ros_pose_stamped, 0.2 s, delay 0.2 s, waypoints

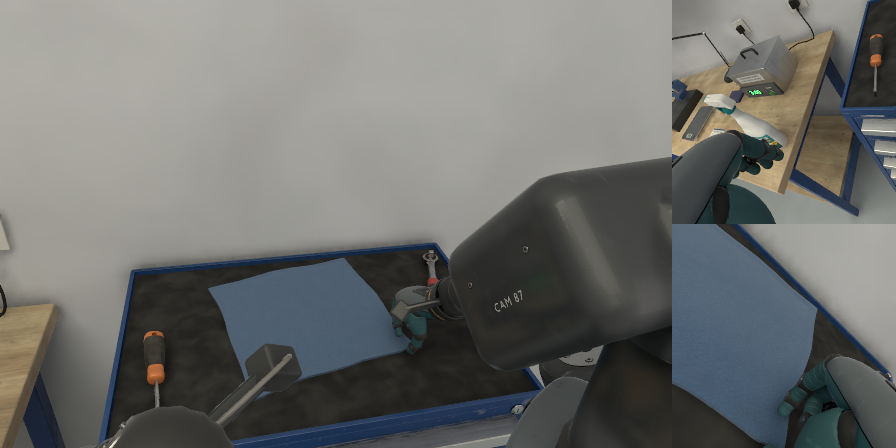R 342 -413 976, 6 -4 -100, 82 -56 7, 16, tips 15 25 124, 15 68 126, 6 43 75, -10 40 66, -21 39 60. L 339 152 1194, 0 0 -100, -100 0 0, 96, tips 15 12 123, 21 -106 124, 4 -106 125, -13 -107 122, -28 -104 102. Camera 107 248 1601, 44 -75 -50, -85 -53 4
right_pose: {position: {x: 0.3418, y: -0.4134, z: 0.9762}, orientation: {x: 0.884, y: 0.465, z: 0.016, w: 0.030}}
right_gripper: {position: 0.0156}
right_thumb: {thumb_x: 0.0152, thumb_y: 0.0252, thumb_z: 0.1241}
right_index: {index_x: 0.0153, index_y: 0.0685, index_z: 0.1256}
right_middle: {middle_x: 0.0061, middle_y: 0.0433, middle_z: 0.0745}
right_ring: {ring_x: -0.0097, ring_y: 0.0402, ring_z: 0.0663}
right_little: {little_x: -0.0215, little_y: 0.0390, little_z: 0.0598}
left_pose: {position: {x: 0.3390, y: 0.1516, z: 1.1937}, orientation: {x: -0.707, y: 0.707, z: 0.001, w: 0.000}}
left_gripper: {position: 0.0960}
left_thumb: {thumb_x: 0.0150, thumb_y: 0.0120, thumb_z: 0.1231}
left_index: {index_x: 0.0211, index_y: -0.1056, index_z: 0.1242}
left_middle: {middle_x: 0.0040, middle_y: -0.1062, middle_z: 0.1253}
left_ring: {ring_x: -0.0125, ring_y: -0.1069, ring_z: 0.1215}
left_little: {little_x: -0.0281, little_y: -0.1044, little_z: 0.1022}

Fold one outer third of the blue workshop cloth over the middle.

right_pose: {position: {x: 0.3468, y: -0.4174, z: 0.9762}, orientation: {x: 0.884, y: 0.465, z: 0.016, w: 0.031}}
right_gripper: {position: 0.0060}
right_thumb: {thumb_x: 0.0153, thumb_y: 0.0310, thumb_z: 0.1242}
right_index: {index_x: 0.0163, index_y: 0.0590, index_z: 0.1258}
right_middle: {middle_x: 0.0060, middle_y: 0.0435, middle_z: 0.0740}
right_ring: {ring_x: -0.0098, ring_y: 0.0400, ring_z: 0.0660}
right_little: {little_x: -0.0213, little_y: 0.0390, little_z: 0.0594}
left_pose: {position: {x: 0.3385, y: 0.1507, z: 1.1938}, orientation: {x: -0.708, y: 0.707, z: 0.001, w: 0.000}}
